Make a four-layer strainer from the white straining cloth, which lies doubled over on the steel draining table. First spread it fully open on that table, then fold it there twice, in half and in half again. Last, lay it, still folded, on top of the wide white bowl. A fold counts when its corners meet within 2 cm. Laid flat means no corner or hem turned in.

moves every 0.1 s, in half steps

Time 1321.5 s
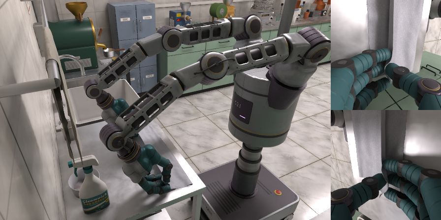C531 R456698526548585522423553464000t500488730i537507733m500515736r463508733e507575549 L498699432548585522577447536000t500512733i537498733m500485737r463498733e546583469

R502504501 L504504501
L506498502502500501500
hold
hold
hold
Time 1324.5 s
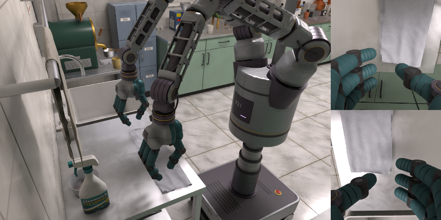C531 R455677526499600499410498457040t500465732i537533734m500533734r463532735e524507560 L498678432498600500590502543040t500535732i537468735m500467735r463467735e552520501

hold
R500498500
R506492502
R509490502 L506492502
R509492502 L506492502
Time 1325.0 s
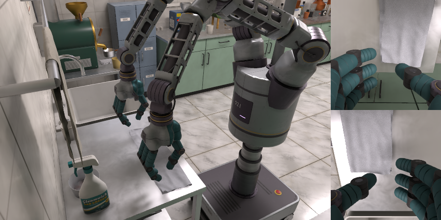C531 R455677525500600500410500457040t500465732i537533734m500533734r463532735e524508559 L497678432500600500591500542040t500535732i537468735m500467735r463467735e551521502

R507492504 L504492501
R506494502 L504494501
hold
hold
hold
R514494520500488500500t500495500i500505500m500505500r500506500 L511496496502516504500t500506500i500494500m500494500r500494500
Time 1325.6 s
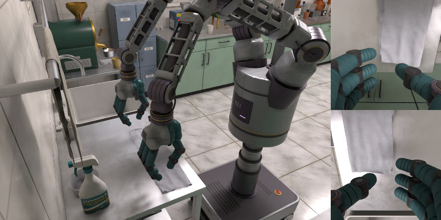C531 R455676526500600500410500457040t500465732i537533734m500533734r463532735e525507560 L498677432500600500591500542040t500535732i537468735m500467735r463467735e552520502

R524492539500476500500t500489500i500511500m500511500r500511500 L518498494502530510500t500511500i500488500m500489500r500489500
R529492552500472500500t500484500i500515500m500516500r500516500 L523496491504536511500t500516500i500484500m500484500r500484500
R531490553500472500500t500482500i500518500m500518500r500518500 L522496493504538511500t500518500i500482500m500483500r500482500e521474442
R529492549500470500500t500481500i500518500m500518500r500518500 L519498490505538512500t500519500i500482500m500482500r500482500e523480437
R529494549501470498500t500481500i500518500m500518500r500518500 L519500490505536512500e524482436
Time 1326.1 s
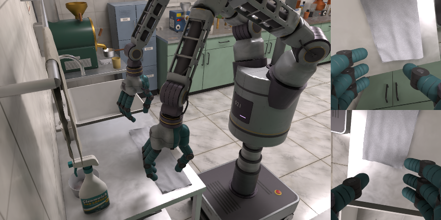C531 R462675537499600499423499436080t500445732i537553734m500553735r463554735e526501570 L502678431492600504599508511080t500555732i537446735m500446735r463446735e558511489

R528496550501470498500t500480500i500518500m500518500r500518500 L522500490505536510500e526484433
R528494550500470497500t500480500i500518500m500518500r500518500 L519498493505536510500e528488431
R529494552500470497500t500480500i500519500m500518500r500518500 L521500491505534510500e528492431
R529492552501470498500t500481500i500518500m500518500r500518500 L521502491504534511500e528496431
R529492552501470498500 L519502490505536512500e528500431
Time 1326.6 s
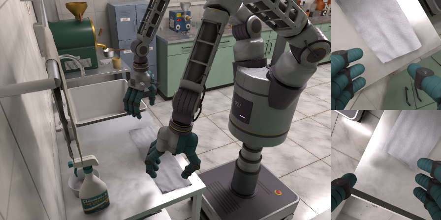C531 R469675551499600499445499417137t500417733i537582735m500581735r463581735e527496582 L506679428485598511596517478095t500563732i537440735m500440735r463440735e566506472

R532494552501468498500t500493499 L521502491506536511500e525506432
R532496554501468498500 L521504491506536511500e525508434
R529496555501466498500 L518506492504534511500
R529494555501466498500 L518508492504534511500
R531494553501466498500 L518508492504534511500
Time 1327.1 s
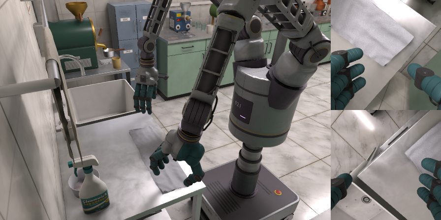C531 R477674565499600500474500404150t500410732i537588735m500588735r463588735e529492594 L510681427482596521581527448095t500563732i537440735m500440735r463440735e573507456

R531494553500466497500 L518508492505532510500
R531496550500464497500 L516508490505530510500
R528496550500466500500 L514510493505528510500
R529498549500466500500 L514510493505526510500
R527496548500466500500 L514512493503522508500
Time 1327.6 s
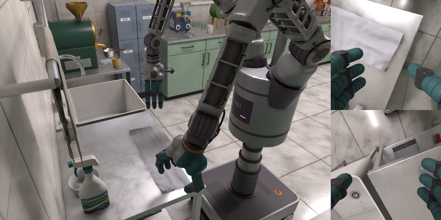C531 R484674578499600500507500400150t500410732i537588735m500588735r463588735e533489606 L514684425482594530560535428095t500563732i537440735m500440735r463440735e578512444

R527496545501468498500 L514512496502520507500
R526496544501468498500 L511512496502518507500e500524479
R524496542501468498500 L510512495502518507500
R524498539500468500500 L508514497502514504500
R523496538500468500500 L508516499502512504500
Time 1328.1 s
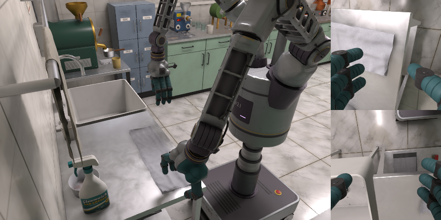C531 R490674589500600500538500408150t500410732i537588735m500588735r463588735e536487616 L516688424483592535545539420095t500563732i537440735m500440735r463440735e580517438

R523496538500468500500 L506514500502510504500
R521496537500470500500 L505514497500508503500
R521498534500470500500 L504514498500504503500
R522498532500470497500 L504518501
R521498531501468498500 L503522500499500502500
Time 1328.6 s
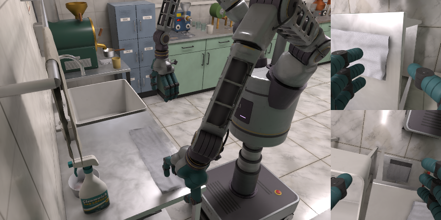C531 R496674598500600500564500423150t500410732i537588735m500588735r463588735e539487624 L517693423483591537539541417095t500563732i537440735m500440735r463440735e580521434

R521500534500466500500 L503528500
R519502530500466500500 L501534498
R519502527500468500500 L503536500
R514502520500476500500 L502534501e485534495
R512500513500484500500 L502528501
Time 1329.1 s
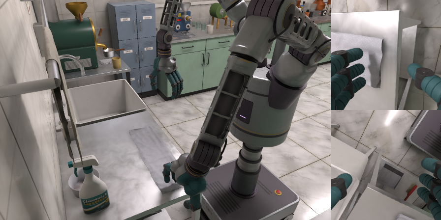C531 R500675606500600500584500446150t500410732i537588735m500588735r463588735e542487631 L517703423483591537539541417095t500563732i537440735m500440735r463440735e577529432

R508498507500492500500 L503522500
L504516498
L501510498
L502508501
hold
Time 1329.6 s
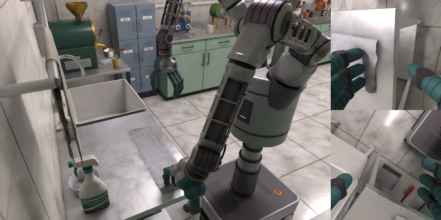C531 R501675607500600500586500449150t500410732i537588735m500588735r463588735e542487631 L517707423483591537539541417095t500563732i537440735m500440735r463440735e576532431

L503500500
hold
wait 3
R500498500 L502498501
R498502499 L500500500
hold
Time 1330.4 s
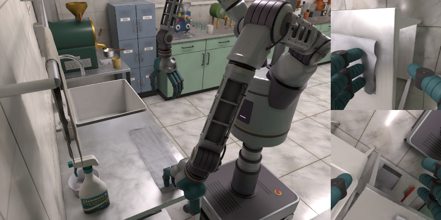C531 R500676606500600500586500449150t500410732i537588735m500588735r463588735e542487631 L517708423483591537539541417095t500563732i537439735m500439735r463439735e576533431

R501500498 L500500500
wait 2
L503500500
Lt500498500i500503500m500502500r500502500
L503500497500500500500t500497500i500501500m500501500
L504500495502500501500t500498500i500502500m500502500
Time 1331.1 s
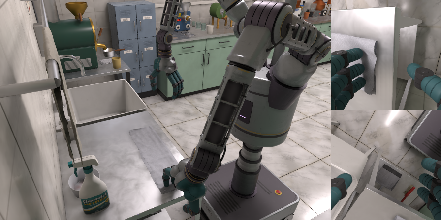C531 R500676606500600500586500449150t500410732i537588735m500588735r463588735e541487631 L516708423482591538539542418094t500562732i537439735m500440735r463440735e577534430

L505500494502500501500i500501500m500501500r500501500
L505500494502500501500t500496500i500503500m500503500r500503500
L504498495502500501500t500495500i500505500m500505500r500505500
L504498495503500503500t500495500
L504498495503500503500t500495500i500505500m500505500r500505500
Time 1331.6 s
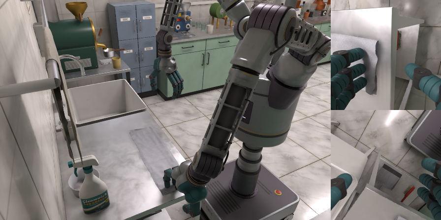C531 R500676606500600500586500449150t500410732i537588735m500588735r463588735e541487631 L517708422481589540538545419086t500557732i537443735m500443735r463443735e578535428

L505498494504500501500t500495500i500505500m500505500r500505500
L505498494504500501500t500495500i500505500m500505500r500505500
L505498494503500503500t500495500i500505500m500505500r500505500
L504498495503500503500t500496500i500505500m500505500r500506500
L504498495503500503500t500495500i500506500m500505500
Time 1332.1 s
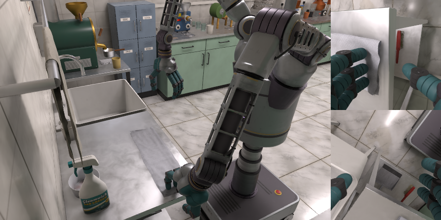C531 R500676606500600500586500449150t500410732i537588735m500588735r463588735e541487631 L518708421480588544537548421074t500551732i537448735m500449735r463449735e580537425

L504498495504498501500t500496500i500506500m500506500r500506500
L505498494506498502500t500495500i500506500m500506500r500506500
L505500494505500504500t500496500i500506500m500506500r500506500
L505500494505500504500t500495500i500506500m500506500r500506500
L504500495506500502500i500506500m500506500r500506500
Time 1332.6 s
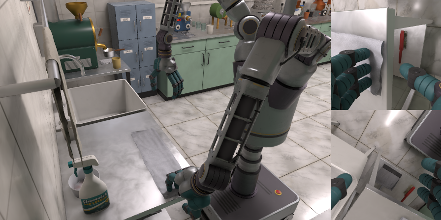C531 R500676606500600500586500449150t500410732i537588735m500588735r463588735e541487631 L518708420478585548536553423061t500545732i537455735m500456735r463455735e583540421

L504500495506500502500i500502499m500502499r500502499
L504500495506500502500t500495499i500503499m500503499r500504499
L505500494506500505500t500495500i500506500m500506500r500506500
L505498494506500505500i500505500m500505500r500505500
L505498494507498504500t500496500i500505500m500505500r500505500
